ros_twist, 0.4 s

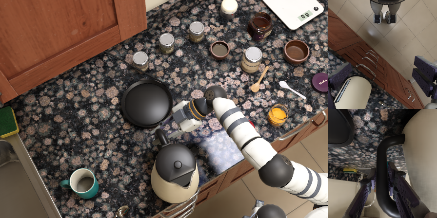R 599 -268 123, 64 46 -62, -60 80 -2, 22. L 280 -28 204, 0 0 -100, 0 100 0, 120. Camera 473 174 1434, 9 -38 -92, -97 -23 0

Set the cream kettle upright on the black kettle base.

right_twist: {linear: {x: 0.000, y: 0.000, z: 0.000}, angular: {x: 0.00, y: 0.00, z: 0.00}}
right_gripper: {position: 0.000}
left_twist: {linear: {x: 0.000, y: 0.000, z: 0.000}, angular: {x: 0.00, y: 0.00, z: 0.00}}
left_gripper: {position: 0.120}
